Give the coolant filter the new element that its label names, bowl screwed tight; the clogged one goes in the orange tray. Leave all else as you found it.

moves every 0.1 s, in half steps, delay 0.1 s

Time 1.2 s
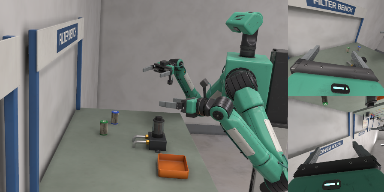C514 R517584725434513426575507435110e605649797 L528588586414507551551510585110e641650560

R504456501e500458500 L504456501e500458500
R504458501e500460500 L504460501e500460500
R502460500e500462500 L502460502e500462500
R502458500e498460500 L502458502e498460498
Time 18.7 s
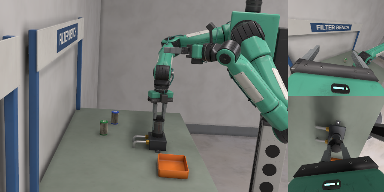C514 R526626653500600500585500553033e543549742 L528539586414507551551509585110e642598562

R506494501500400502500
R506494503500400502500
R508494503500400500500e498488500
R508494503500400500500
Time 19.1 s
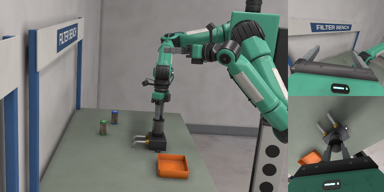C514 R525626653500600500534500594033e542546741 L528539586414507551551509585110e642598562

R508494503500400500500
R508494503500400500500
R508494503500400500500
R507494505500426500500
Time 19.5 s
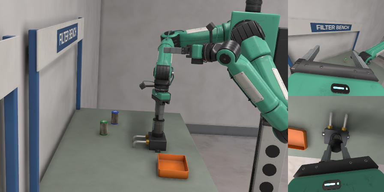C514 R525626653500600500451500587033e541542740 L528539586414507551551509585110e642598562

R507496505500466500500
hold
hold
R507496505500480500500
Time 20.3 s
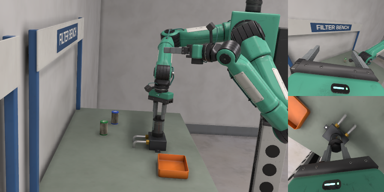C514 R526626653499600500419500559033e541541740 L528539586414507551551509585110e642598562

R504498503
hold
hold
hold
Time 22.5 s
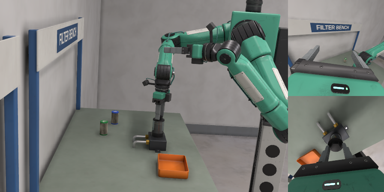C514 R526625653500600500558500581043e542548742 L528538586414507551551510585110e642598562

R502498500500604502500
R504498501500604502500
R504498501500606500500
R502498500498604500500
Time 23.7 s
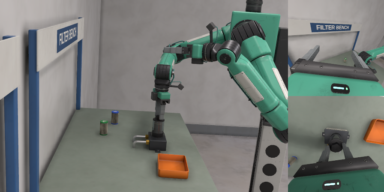C514 R526625653500600500520500402043e547561743 L528538586414507551551510585110e642598562

R504498503500604500500
R504498501498604500500
R502500500498602502500e521540493
R502502502500590500500
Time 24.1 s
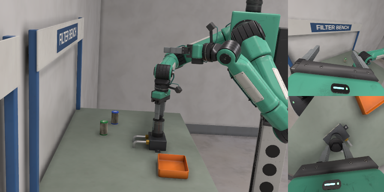C514 R526625653500600500436500423043e552571743 L528538586414507551551510585110e642598562

R502502500500570500500
R502500500500542500500
R502500500500516500500
hold
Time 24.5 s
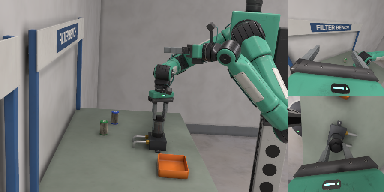C514 R526626653500600500409500458043e554574742 L528538586414507551551510585110e642598562

R504498503500500500460
R504498503500500500460
R502498502500500502460
R504498503
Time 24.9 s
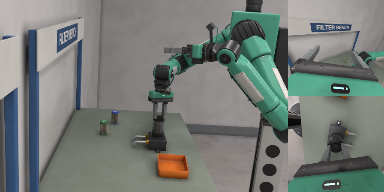C514 R526626653500600500409500459033e554575742 L528538586414507551551509585110e642598562

hold
R504498503500486500500
R504496503500464500500
R504494503502436500500
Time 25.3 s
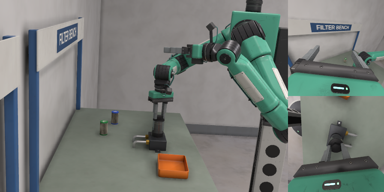C514 R526626653500600500412500452033e554574742 L528538586414507551551510585110e642598562

R504494503502410500500
R504492503502398500500
R504490503502396500500
R504490503502396500500
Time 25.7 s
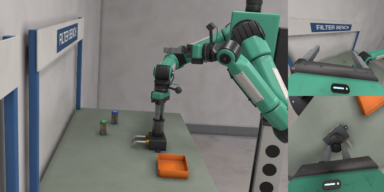C514 R526626653500600500472500404033e549566743 L528538586414507551551509585110e642598562

R504490503502396502500
R504490503502394502500
R504490503502394502500
R504490501502394502500
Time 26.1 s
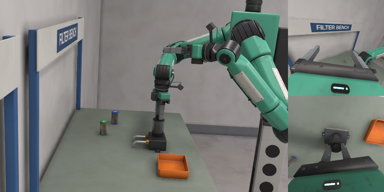C514 R526626654500600500549499413033e546559744 L528538586414507551551509585110e642598562

R504490501502394502500
R504490501502396502500e491476495
R504490501502396502500
R504490501502396502500
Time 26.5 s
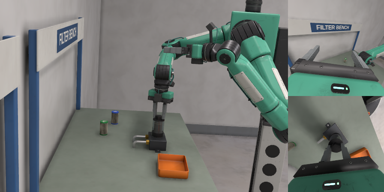C514 R526626654500600500597500476033e544554743 L528538586414507551551509585110e642598562

R504490501502394502500
R506490501500394502500
R506490501500396502500
R506490501500396502500
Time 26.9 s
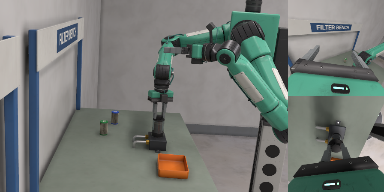C514 R526626653500600500585500553033e542548742 L528539586414507551551509585110e642598562

R506490501500394502500
R506490501500394502500
R508490503500396502500
R508490503500394500500
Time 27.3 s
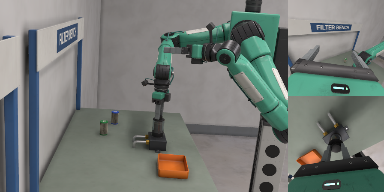C514 R525626653500600500530500595033e542545741 L528539586414507551551509585110e642598562

R508492503500394500500
R508492503500396500500e499490496
R508492503500396500500e499492496
R507492505500408500500e498492498
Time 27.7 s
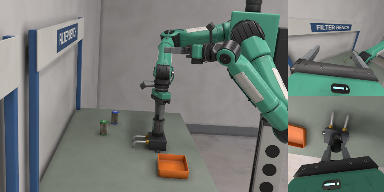C514 R525625653499600500452500588033e541542741 L528538586414507551551509585110e642598562

R507492505500430500500
R507492505502458500500
R507492505502484500500
hold
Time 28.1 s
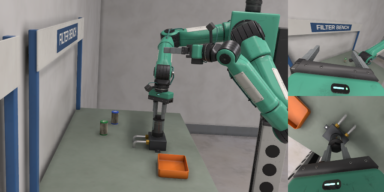C514 R526625653499600500419500558033e541540740 L528539586414507551551509585110e642598562

hold
R504498503500500500500
hold
hold
hold
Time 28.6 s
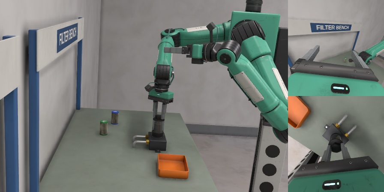C514 R526625653499600499418500558033e541540740 L528538586414507551551510585110e642598562

R502498502500500500500
hold
hold
hold
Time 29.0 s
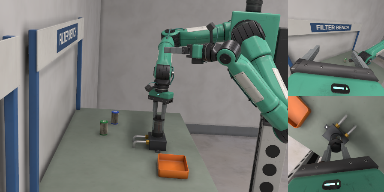C514 R526625653500600500418500557033e541541740 L528538586414507551551510585110e642598562

R502498502500500500510
hold
hold
hold
R504498501500502500500
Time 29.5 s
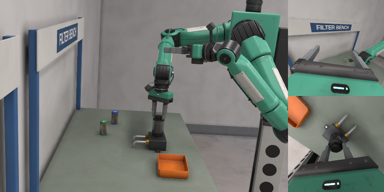C514 R525625653500600500418500557043e541541740 L528538586414507551551510585110e642598562

R506496503500518500500
R505492505500540500500
R505492505500566500500
R504496503500588500500
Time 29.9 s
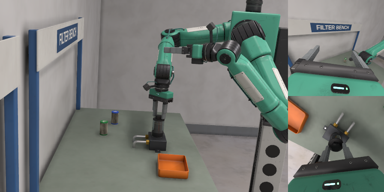C514 R526625653500600500432500574043e541541740 L528538586414507551551510585110e642598562

R504498501500600500500
R502498500500604500500
R502498500500606500500
R502498502500604502500
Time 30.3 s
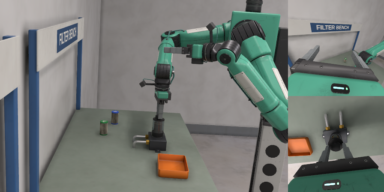C514 R526625653500600500513500599043e541544741 L528538586414507551551510585110e642598562

R504498503500604502500
R504498503498604500500
R502498500498604500500
R502498500500606500500
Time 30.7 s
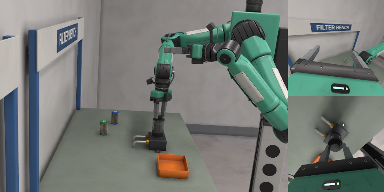C514 R526625654500600500574500567043e542547742 L528538586414507551551510585110e642598562

R502498500500604500500
R502498500500604502500
R504498501500606502500
R504498503500604500500
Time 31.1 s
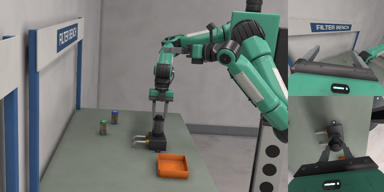C514 R526625653500600500600500493043e543551743 L528538586414507551551510585110e642598562

R502498502500604500500
R502498502500604502500
R502498500500604502500
R502498500500604500500
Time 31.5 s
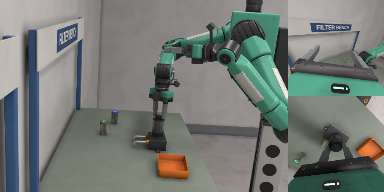C514 R526624653500600500564500423043e545556743 L528538586414507551551510585110e642598562

R502498500498604500500
R504498503500604500500
R502498502500604502500
R502500500500606502500
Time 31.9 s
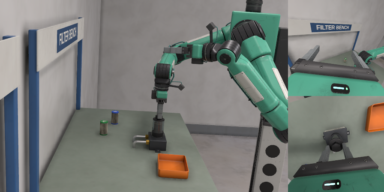C514 R526624654500600500489500401043e547562744 L528538586414507551551510585110e642598562

R502502500500604500500
R502502500500604500500
R504502501500588500500
R504502501500566500500
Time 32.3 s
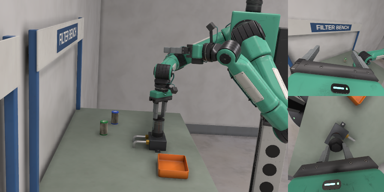C514 R526625653500600500422500438043e551569743 L528538586414507551551510585110e642598562

R502500502500540502500
hold
R502500500500502500500
R502500500500500500460
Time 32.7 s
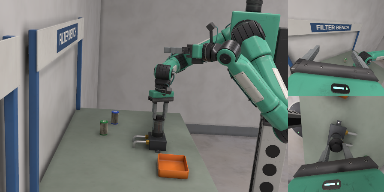C514 R526626653500600500409500459043e553573742 L528538586414507551551510585110e642598562

R504498501500498500460
R504498503500498500490
R504498503500500500490
R504498503500500500490
R504496503500484500500
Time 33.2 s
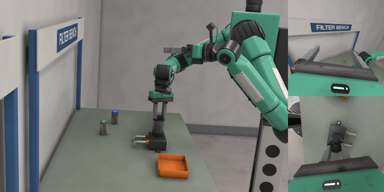C514 R526626653500600500409500458033e553573742 L528538586414507551551510585110e642598562

R504494503500462500500
R504494503500434500500
R504492503500410500500e486474502
R504492503500398500500e484470498
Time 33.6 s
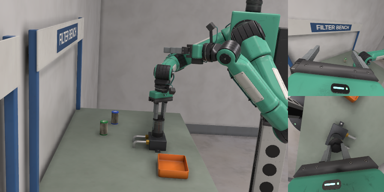C514 R526626653500600500431500428033e550569743 L528538586414507551551509585110e642598562

R504490503502396500500e484466500
R504490503502396500500
R504488503502396500500
R504488503502394500500
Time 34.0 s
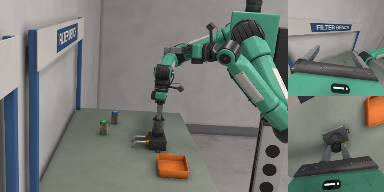C514 R526626653500600500493500400033e548564744 L528538586414507551551509585110e642598562

R504488503502394500500
R504488503502394500500
R504488501502396502500
R504490501502396502500
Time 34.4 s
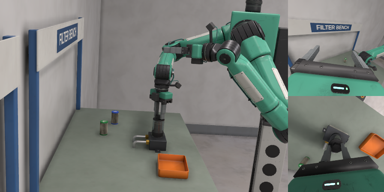C514 R526626654500600499575499434033e545555744 L528538586414507551551509585110e642598562

R504490501502396502500
R504490501502396502500
R504490501502394502500
R506490501500394502500
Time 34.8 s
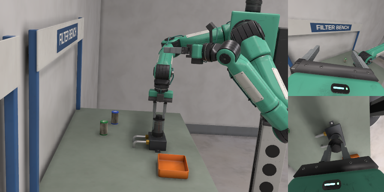C514 R526625654500600500600500498033e543551743 L528538586414507551551510585110e642598562

R506490501500396502500e495482495
R506490501500396502500e496484497
R506490501500394502500e495480493
R508490501500394502500e495480493
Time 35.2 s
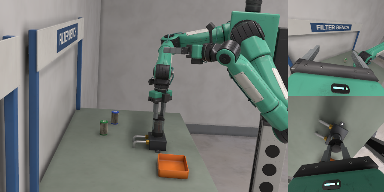C514 R525625653500600500571500571033e542547742 L528539586414507551551509585110e642598562

R508490503500396500500e496484497
R508490503500396500500
R508490503500394500500
R508490503500394500500
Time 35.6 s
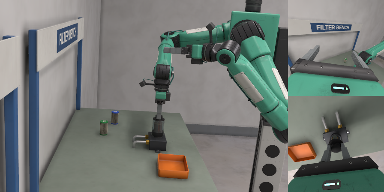C514 R525625653500600500498500600033e541543741 L528539586414507551551509585110e642598562

R507490505500396500500
R507490505500412500500
R507490505500434500500
R507490505500460500500
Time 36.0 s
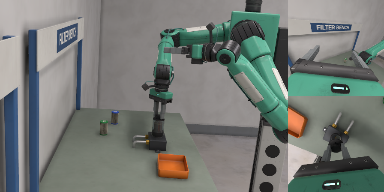C514 R525625653499600500426500567033e541540740 L528539586414507551551509585110e642598562

R507490505500486500500
hold
hold
R504498503500500500500
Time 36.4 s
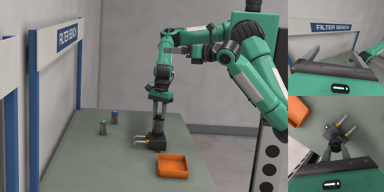C514 R526625653499600500418500558033e541539740 L528539586414507551551509585110e642598562

hold
hold
hold
R502498500500500500500
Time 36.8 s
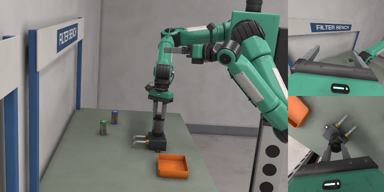C514 R526625653499600500418500557033e541540740 L528538586414507551551510585110e642598562

hold
hold
hold
R502498502500500500510
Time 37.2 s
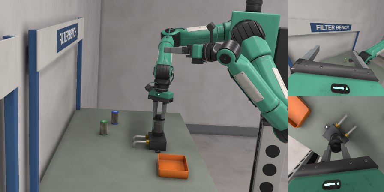C514 R525625653500600500418500557033e541540739 L528538586414507551551510585110e642598562

hold
hold
hold
R502498502500502500500
R504496503500520500500
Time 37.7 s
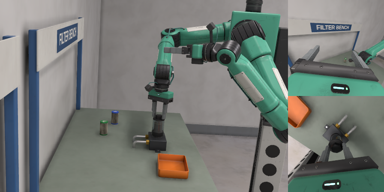C514 R525625653500600500418500557043e541540739 L528538586414507551551509585110e642598562

R507492505500542500500
R507492505500568500500
R504496503500592500500
R502498502500602500500
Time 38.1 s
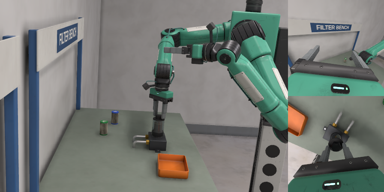C514 R526624653500600500447500585043e541541740 L528538586414507551551510585110e642598562

R502498502500604500500
R504498501500604500500
R504498501500604502500
R502498502500604502500
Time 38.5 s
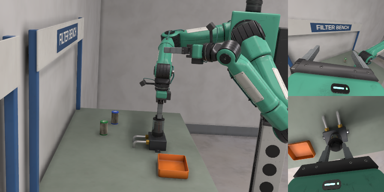C514 R526624653500600500515500599043e541543741 L528538586414507551551510585110e642598562

R502498502498606500500
R502498502498606500500
R504498501500604500500
R504498501500602500500
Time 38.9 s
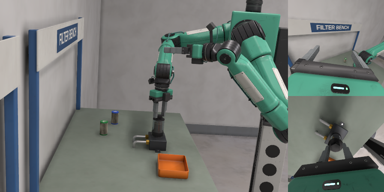C514 R526624654500600500587500549043e542548742 L528538586414507551551510585110e642598562

R502498500500604502500
R502496500500604502500
R504498501500606500500
R504500503500604500500
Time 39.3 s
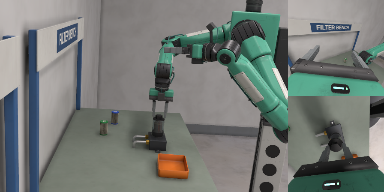C514 R526624653500600500596500472043e544552743 L528538586414507551551510585110e642598562

R502498502500604502500
R502498500500604502500
R502496500498604500500
R502498502500604500500
